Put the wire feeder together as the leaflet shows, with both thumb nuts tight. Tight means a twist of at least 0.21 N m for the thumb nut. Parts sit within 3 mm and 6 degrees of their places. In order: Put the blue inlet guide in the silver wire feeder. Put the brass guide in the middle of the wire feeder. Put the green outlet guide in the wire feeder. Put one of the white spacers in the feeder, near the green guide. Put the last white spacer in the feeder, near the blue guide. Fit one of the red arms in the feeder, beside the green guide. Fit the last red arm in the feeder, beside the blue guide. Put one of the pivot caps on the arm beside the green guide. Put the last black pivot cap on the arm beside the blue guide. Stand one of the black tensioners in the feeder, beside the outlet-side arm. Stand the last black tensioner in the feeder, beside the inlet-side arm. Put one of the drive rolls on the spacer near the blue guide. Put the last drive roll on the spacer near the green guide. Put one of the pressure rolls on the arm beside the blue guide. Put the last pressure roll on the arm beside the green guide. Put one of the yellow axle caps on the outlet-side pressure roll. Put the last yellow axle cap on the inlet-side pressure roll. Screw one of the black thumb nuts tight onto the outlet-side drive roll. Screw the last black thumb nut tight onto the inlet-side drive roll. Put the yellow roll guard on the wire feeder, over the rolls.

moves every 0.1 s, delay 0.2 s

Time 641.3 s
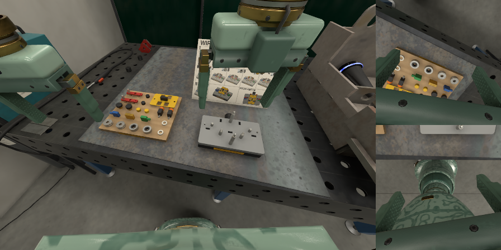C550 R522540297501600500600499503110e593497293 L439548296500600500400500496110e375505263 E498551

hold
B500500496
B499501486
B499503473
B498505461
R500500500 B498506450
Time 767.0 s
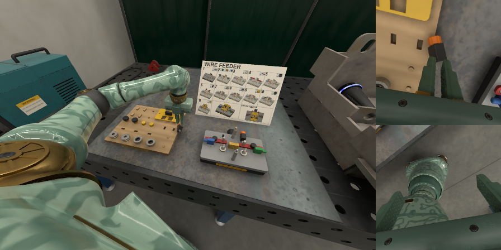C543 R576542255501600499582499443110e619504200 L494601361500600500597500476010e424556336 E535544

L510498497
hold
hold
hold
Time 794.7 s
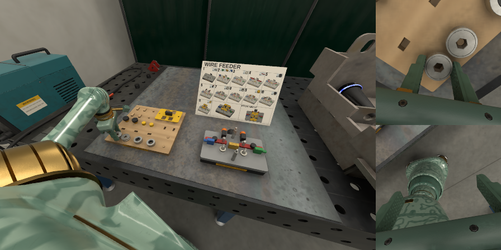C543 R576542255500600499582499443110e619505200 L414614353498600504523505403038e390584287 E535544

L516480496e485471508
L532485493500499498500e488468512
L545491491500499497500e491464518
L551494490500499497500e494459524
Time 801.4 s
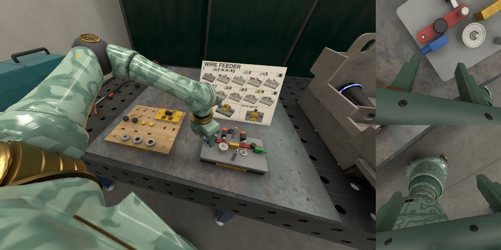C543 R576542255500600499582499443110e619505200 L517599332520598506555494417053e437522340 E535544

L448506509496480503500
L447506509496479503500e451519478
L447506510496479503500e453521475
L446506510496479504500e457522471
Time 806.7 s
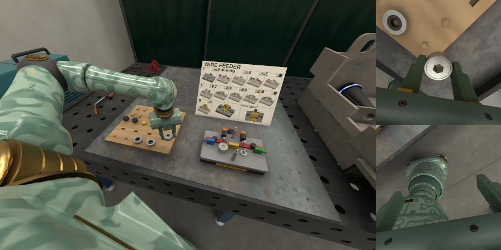C543 R576542255501600499582499443110e619505200 L482601338499600500596501528038e409531331 E535544

L553492489
L553492490e554488510
Re499499499 L553492490e554488504
L553492490
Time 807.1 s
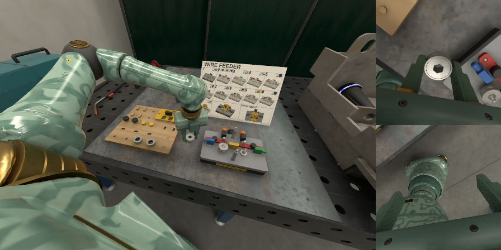C543 R576542255501600499582499443110e619505200 L505598333499600500596501528038e433525340 E535544

L553491490
L553493490500500499500
L554492491
L553493490
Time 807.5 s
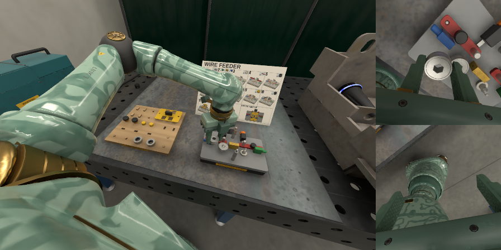C543 R576541255501600499582499443110e619504200 L526595329499600500596501528038e457521341 E535544

L548497490500500499500
L542503492
L530509496
L517513498
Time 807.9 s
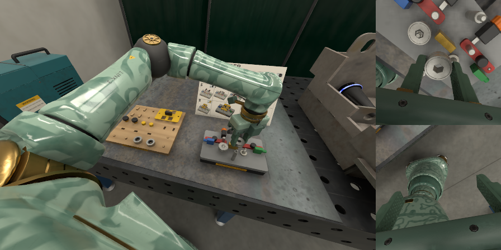C543 R576541255501600499582499443110e619504200 L550593324499600499596501528038e478522336 E535544

L507508500
L502502501
hold
hold
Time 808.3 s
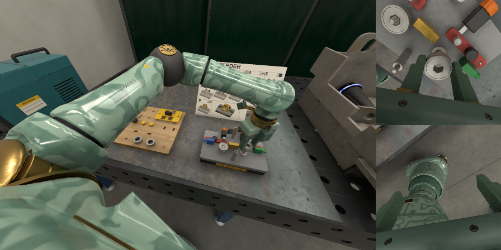C543 R576541255501600499582499443110e619504200 L557598323500600499596501528038e487526332 E535544

L499506500
L499512500501500500500e500504500
L500511500e502503499
L500507500
L500507500
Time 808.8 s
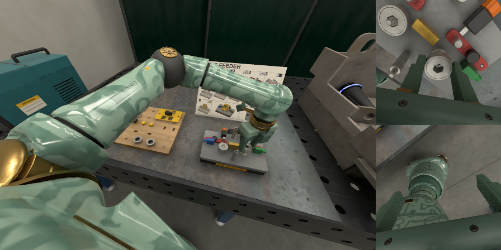C543 R576542255500600499582499443110e619504200 L557601323500600500596500528038e487528332 E535544

L499509500
L500510500
L500508500
L500503500
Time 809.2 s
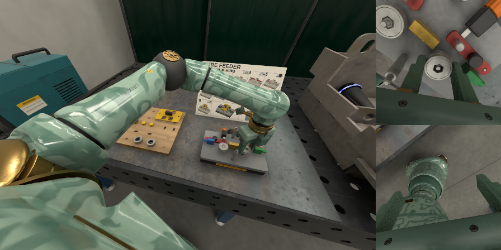C543 R576542255501600499582499443110e619504200 L557604323500600500596500528038e488530332 E535544

hold
hold
hold
L500500500500500500510
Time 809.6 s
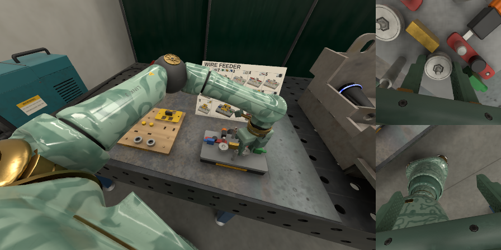C543 R576542255500600499582499443110e619504200 L557607323500600500596500528038e488531332 E535544

L500500500500500500507
hold
L500497500
L499490499
L499481499
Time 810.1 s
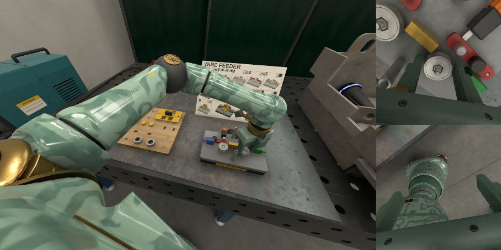C543 R576542255500600499582499443110e619504200 L557607323500600500596500528045e488531332 E535544

L498473500
L495469501500500500508
L482471503
L468478505500499500500
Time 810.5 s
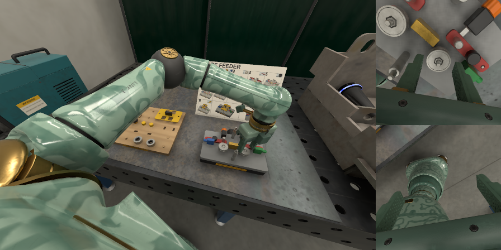C543 R576542255500600499582499443110e619504200 L557599323500600500596500528045e487527332 E535544

L456491508e460487513
L449504510500499500500
L447509510500498500500
L447510510499498501500
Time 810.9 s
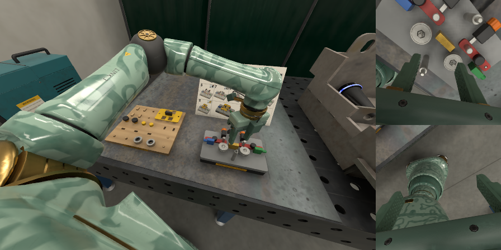C543 R576542255500600499582499443110e619504200 L544591325501600501596499529053e474520337 E535544

L447510510499498501500
L447510510
L447510509500499501500
L447510509500498501500
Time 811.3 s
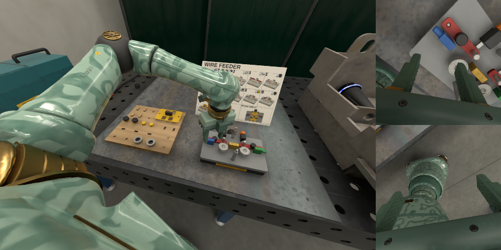C543 R576542255500600499582499443110e619505200 L522595330501600500595499532053e451522341 E535544

L446510510500498501500
L446511510500498501500
L447511510
L447510510500499501500
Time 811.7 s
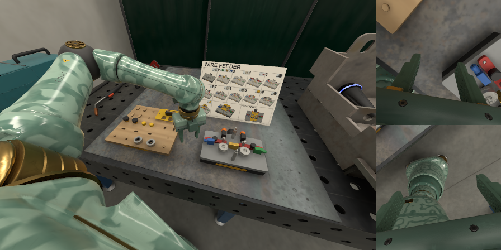C543 R576542255500600499582499443110e619505200 L502598334501600500594499534053e427526339 E535544

L446510509500498501500
L446510509500498501500
L447510510
L447510510500499501500
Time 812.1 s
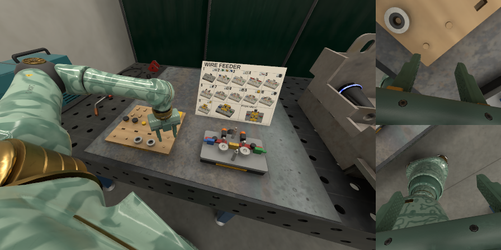C543 R576542255500600499582499443110e619505200 L476603339501600501593499536053e405534329 E535544

L449510509500498501500
L453509508500498501500e475516465
L464508506
L476507504
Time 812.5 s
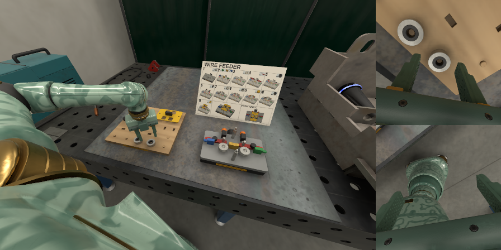C543 R576542255500600499582499443110e619505200 L453607344501600501592499538053e388540313 E535544

L488504502
hold
L499500500
hold
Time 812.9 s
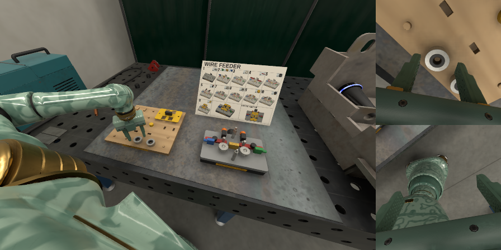C543 R576541255500600499582499443110e619504200 L442610346501600500592499539053e382544305 E535544

L500501500
L500505499
L499509499
L500511499
L500511499
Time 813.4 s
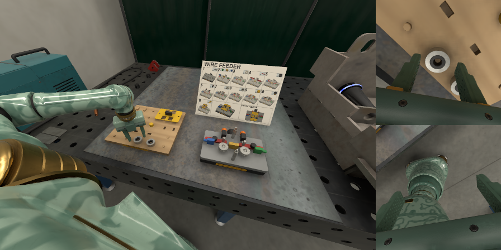C543 R576541255500600499582499443110e619504200 L442611346500600501592500539053e382544305 E535544

hold
L500501500
hold
L500500500500499500476
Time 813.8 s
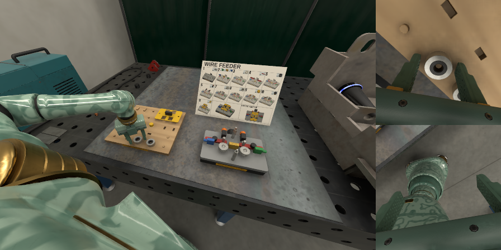C543 R576541255500600499582499443110e619504200 L442615346500600501592500539053e383543306 E535544

hold
hold
hold
hold
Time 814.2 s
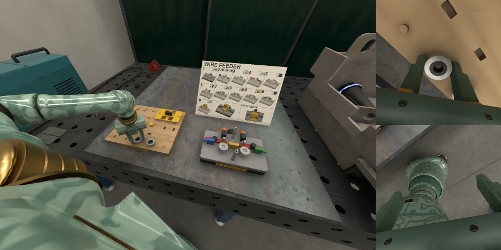C543 R576541255500600499582499443110e619504200 L442615346500600501592500540038e383543306 E535544

hold
L500492500
L501485499
L507482499
L516481499
L531485498
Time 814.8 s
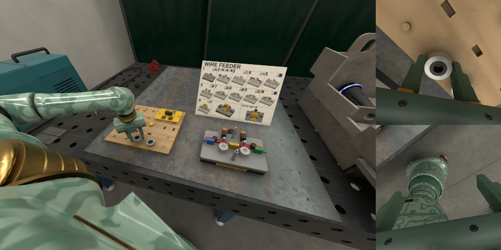C543 R576541255500600499582499443110e619504200 L442611345500600501592499540038e383543305 E535544

L544490496
L551493496
L552493496e538481539
L551493495
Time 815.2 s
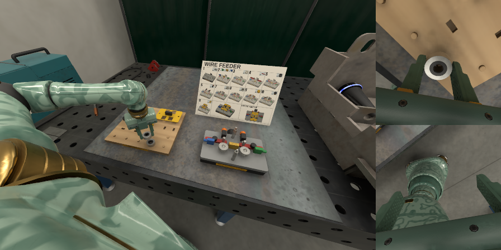C543 R576541255501600499582499443110e619504200 L455606345500600501592500540038e389540315 E535544

L551491496
L552492496
L552493496
L552493496
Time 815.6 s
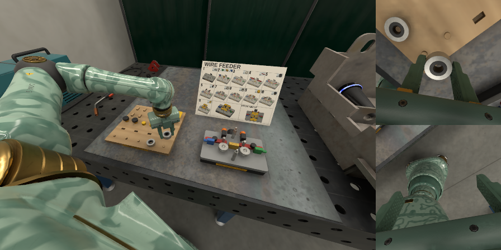C543 R576542255501600499582499443110e619504200 L480603342499600500592500540038e408532331 E535544

L552492495e551487515
L552492496e551489511
L552492496e550491507
L552493496e551493503
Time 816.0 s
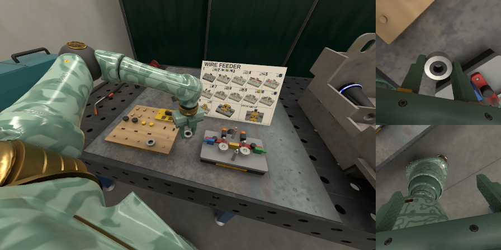C543 R576542255501600499582499443110e619504200 L503600340499600500592501540038e431526340 E535544

L552494497e550496500
L549495497e547498497
L545498497
L534500498
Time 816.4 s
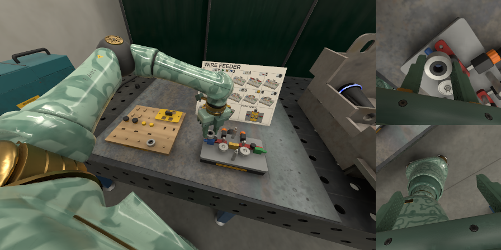C543 R576542255501600499582499443110e619504200 L526598338499600500592501540038e454523341 E535544

L521503498
L509503500
hold
L500499501
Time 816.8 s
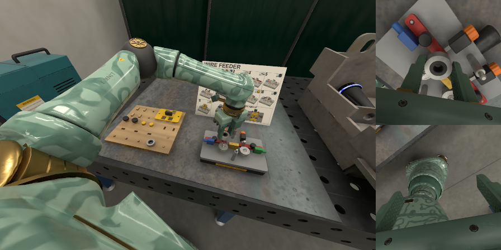C543 R576542255501600499582499443110e619504200 L539599337500600500592500540038e468524339 E535544

hold
hold
L500502500
L500505501
L499506501
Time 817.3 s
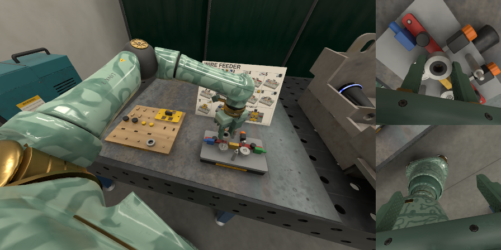C543 R576542255500600499582499443110e619504200 L539599338500600500592500540038e469525339 E535544

L499507500
L499511499
L500513499
L500510500
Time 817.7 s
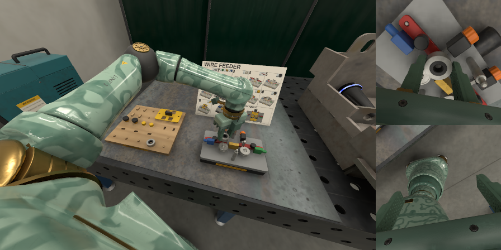C543 R576542255500600499582499443110e619504200 L539602338500600500592500540038e469527339 E535544

L500507500
hold
hold
hold
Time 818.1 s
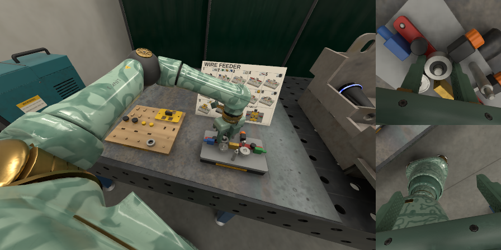C543 R576542255500600499582499443110e619504200 L539607338500600500592500540038e470530340 E535544

L499500500500500499510
L499499500500500499505
L500499499
L500498499
L500491499
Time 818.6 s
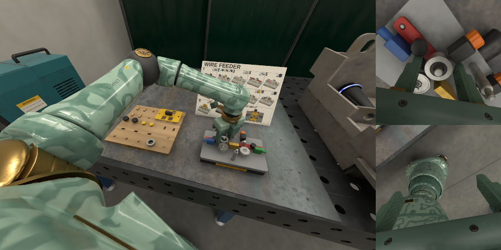C543 R576542255500600499582499443110e619504200 L539607338501600500592499540043e469530340 E535544

L498483500500501500500
L489480500500505500500
L477482500500510500510
L462489502500517501500
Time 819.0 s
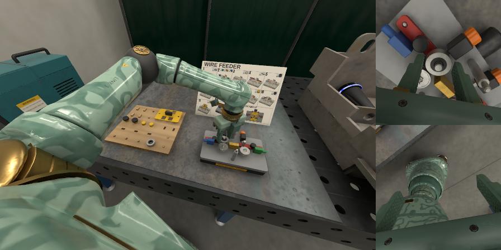C543 R576542255500600499582499443110e619504200 L539604338501600500592499540043e468528340 E535544

L450498502500523501500
L445503502500525500500e447504502
L444505502500525501500e445506498
L444507502500525501500
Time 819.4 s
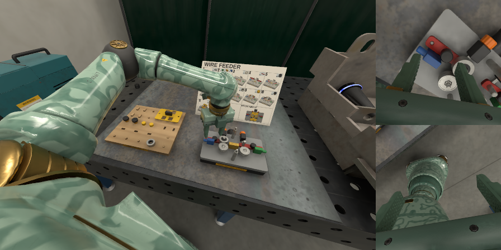C543 R576542255500600499582499443110e619504200 L524598339501600501599499516053e452526342 E535544

L444510502500525501500
L444511502500526501500
L444511502500526501500
L444511502500525501500
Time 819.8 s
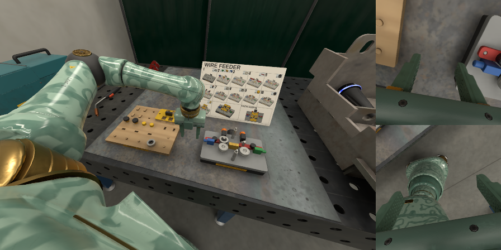C543 R576543255500600499582499443110e619505200 L500602340501600501598499478053e428531340 E535544

L445510502500524501500
L446510501500524501500
L450510501500522501500
L462508501500517501500
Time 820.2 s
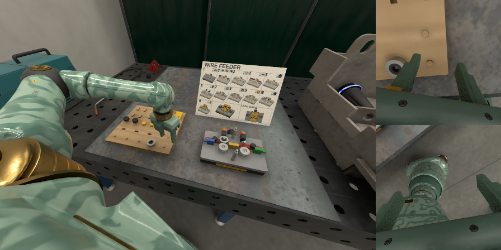C543 R576542255500600499582499443110e619505200 L476606341501600501582499443053e404537329 E535544

L476507501500511501500
L489504501500505501500
hold
hold
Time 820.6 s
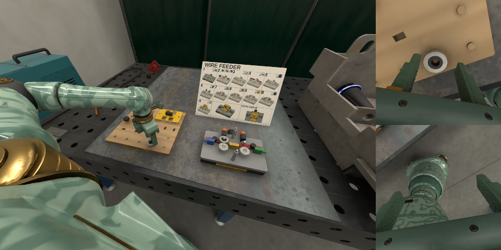C543 R576542255500600499582499443110e619505200 L459610342501600501564500423053e391540317 E535544

hold
L500505499
L500510498499500500500
L500512498
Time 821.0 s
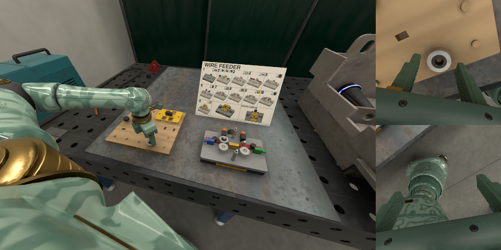C543 R576542255500600499582499443110e619505200 L458611342500600501563500423053e391540317 E535544

L500511499
L500506500
L500501500
hold
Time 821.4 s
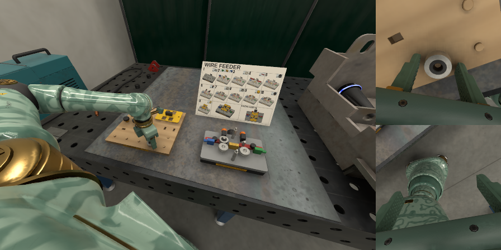C543 R576542255500600499582499443110e619505200 L458616341500600500563500423053e392540318 E535544

L500500499500500500476
hold
L500499500
hold
hold
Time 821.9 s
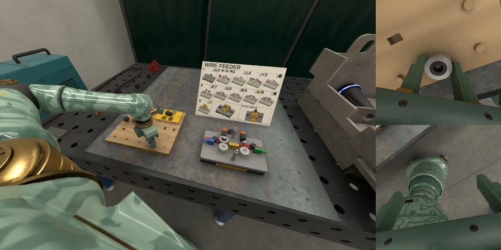C543 R576542255500600499582499443110e619505200 L458616341500600500563500423038e392540318 E535544

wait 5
L500492499
L501485499
L507481499
L517480499
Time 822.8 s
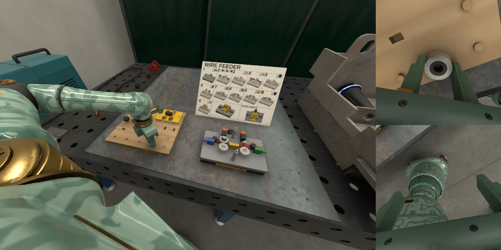C543 R576542255500600499582499443110e619505200 L458614341500600500563500423038e392540318 E535544

L533483498
L547488496
L552491496e544490534
L553490496e548486531
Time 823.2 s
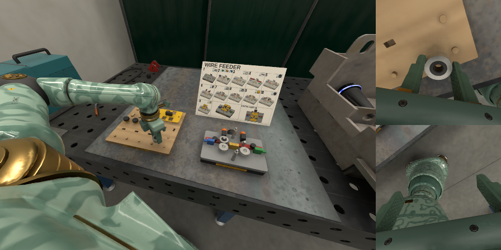C543 R576542255501600499582499443110e619505200 L469606341500600500563500423038e397539323 E535544

L553489496
L554490495
L554490495
L553490495
